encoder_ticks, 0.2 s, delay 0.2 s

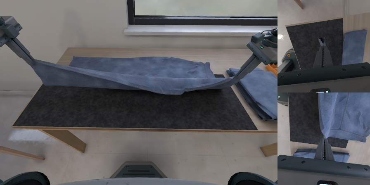R joints 116 71 -112 104 -82 90 -58, 541 -489 163, 3 0 -100, 100 -1 3, 3. L joints 108 69 -94 96 96 -99 -63, 575 501 219, 7 0 -100, 100 -2 7, 3. Torso joints 632. Base. Head 0 52. Camera 130 0 550, 62 0 -79, 0 -100 0
3371,2860,779,3232,1111,3068,1384,3,3277,2828,983,3138,3142,924,1327,3,632,0,0,2048,2049,2635

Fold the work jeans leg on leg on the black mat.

3371,2861,778,3233,1109,3069,1385,5,3277,2830,983,3140,3140,925,1328,5,632,0,0,2048,2049,2635
